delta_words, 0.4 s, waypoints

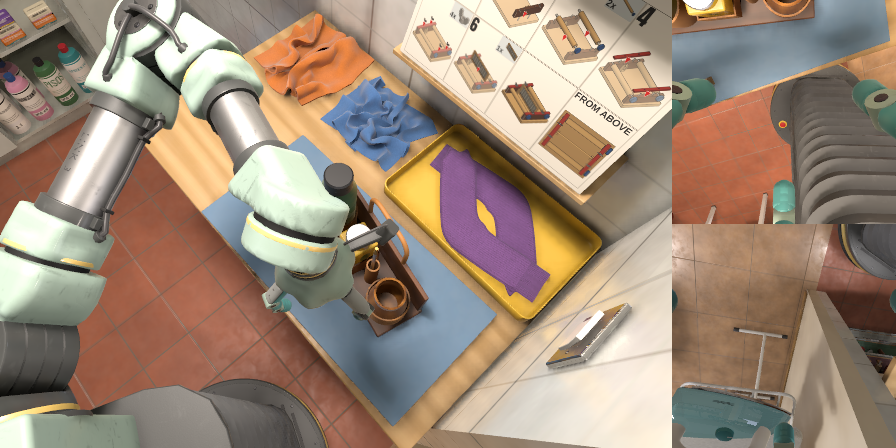R 210 608 -404, 0 100 0, -36 0 93, 142, tips 0 -82 147, 71 41 147, -71 41 147. L -17 580 162, 8 100 4, 80 -4 -60, 99, tips 0 58 147, 50 -29 147, -50 -29 147. Base. Camera 891, 0 92 40, 100 0 0

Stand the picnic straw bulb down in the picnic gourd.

done
